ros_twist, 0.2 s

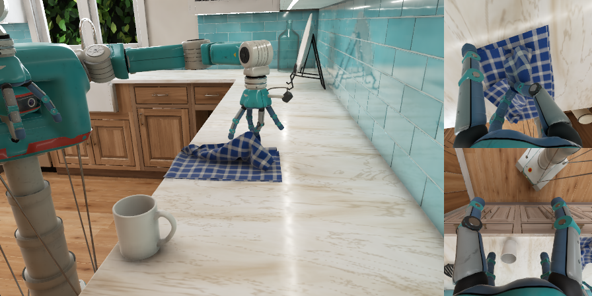R 419 1 233, 0 0 -100, 0 100 0, 126, tips 0 -73 123, 72 0 123, 0 72 123, -72 0 123. L 479 557 109, -1 1 -100, 97 -24 -1, 0, tips 0 1 122, 83 0 119, 0 -13 121, -75 0 122. Camera 1141 -23 401, -77 53 -36, 58 81 -3

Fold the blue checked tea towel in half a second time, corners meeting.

right_twist: {linear: {x: 0.000, y: 0.000, z: 0.000}, angular: {x: 0.00, y: 0.00, z: 0.00}}
right_gripper: {position: 0.126}
right_thumb: {thumb_x: 0.000, thumb_y: 0.000, thumb_z: 0.000}
right_index: {index_x: 0.000, index_y: 0.000, index_z: 0.000}
right_middle: {middle_x: 0.000, middle_y: 0.000, middle_z: 0.000}
right_ring: {ring_x: 0.000, ring_y: 0.000, ring_z: 0.000}
left_twist: {linear: {x: -0.047, y: -0.055, z: -0.051}, angular: {x: -0.03, y: -0.02, z: 0.63}}
left_gripper: {position: 0.000}
left_thumb: {thumb_x: 0.000, thumb_y: 0.000, thumb_z: 0.000}
left_index: {index_x: 0.000, index_y: 0.000, index_z: 0.000}
left_middle: {middle_x: 0.000, middle_y: 0.000, middle_z: 0.000}
left_ring: {ring_x: 0.000, ring_y: 0.000, ring_z: 0.000}
